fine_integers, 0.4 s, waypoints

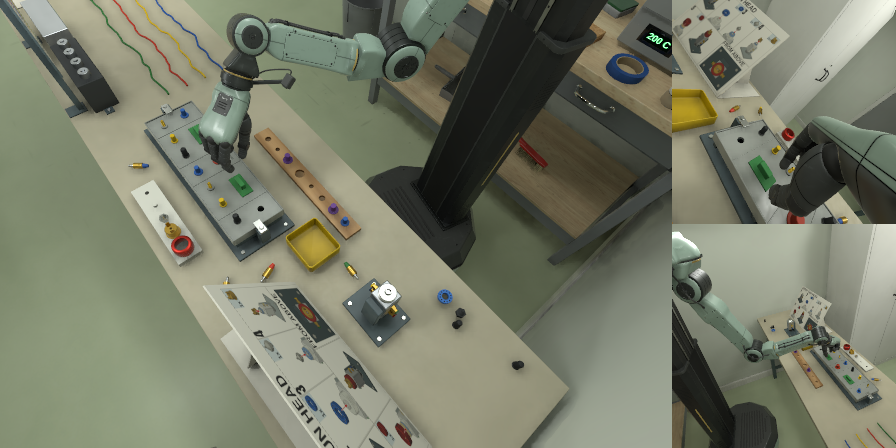R 688 -8 115, 7 2 -100, 80 60 7, 14, tips 20 33 149, 21 80 150, 8 52 89, -13 48 79. Camera 744 554 799, -24 -41 -88, -90 44 4
68800,-831,11538,13901,27626,793,1434,1994,3266,14863,2064,8006,15016,827,5214,8869,-1327,4837,7946

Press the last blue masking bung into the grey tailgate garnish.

58932,10304,11562,11077,29113,831,1398,2000,3200,14861,2059,7976,15014,823,5249,8908,-1329,4847,7958
